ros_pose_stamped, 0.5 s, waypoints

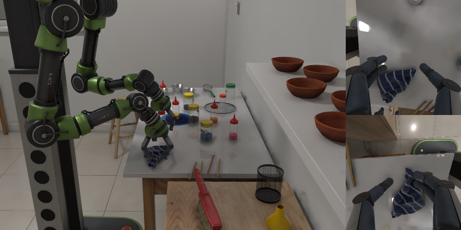R 350 -95 52, 0 1 -100, -100 -8 0, 43, tips 0 -30 146, 12 29 146, -12 29 147. L 343 136 69, 0 0 -100, 98 18 0, 69, tips 0 44 146, 12 -43 147, -12 -43 147. Base. Camera 507 -1347 728, -7 93 -37, 100 7 -1
right_pose: {position: {x: 0.3502, y: -0.0951, z: 0.0522}, orientation: {x: -0.735, y: 0.678, z: 0.003, w: 0.002}}
right_gripper: {position: 0.0426}
right_thumb: {thumb_x: 0.0000, thumb_y: -0.0303, thumb_z: 0.1458}
right_index: {index_x: 0.0115, index_y: 0.0294, index_z: 0.1465}
right_middle: {middle_x: -0.0115, middle_y: 0.0294, middle_z: 0.1467}
left_pose: {position: {x: 0.3427, y: 0.1357, z: 0.0695}, orientation: {x: -0.641, y: -0.768, z: 0.001, w: 0.000}}
left_gripper: {position: 0.0695}
left_thumb: {thumb_x: 0.0000, thumb_y: 0.0440, thumb_z: 0.1457}
left_index: {index_x: 0.0115, index_y: -0.0425, index_z: 0.1466}
left_middle: {middle_x: -0.0115, middle_y: -0.0427, middle_z: 0.1466}
base: {forward: 0.0000, left: 0.0000, turn_left: 0.000}

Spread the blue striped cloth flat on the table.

right_pose: {position: {x: 0.3503, y: -0.0968, z: 0.0531}, orientation: {x: -0.735, y: 0.678, z: 0.003, w: 0.001}}
right_gripper: {position: 0.0432}
right_thumb: {thumb_x: 0.0000, thumb_y: -0.0298, thumb_z: 0.1458}
right_index: {index_x: 0.0115, index_y: 0.0294, index_z: 0.1464}
right_middle: {middle_x: -0.0115, middle_y: 0.0295, middle_z: 0.1466}
left_pose: {position: {x: 0.3433, y: 0.1350, z: 0.0686}, orientation: {x: -0.635, y: -0.772, z: 0.002, w: 0.000}}
left_gripper: {position: 0.0667}
left_thumb: {thumb_x: 0.0000, thumb_y: 0.0415, thumb_z: 0.1457}
left_index: {index_x: 0.0115, index_y: -0.0405, index_z: 0.1466}
left_middle: {middle_x: -0.0115, middle_y: -0.0407, middle_z: 0.1466}
base: {forward: 0.0000, left: -0.0001, turn_left: 0.000}
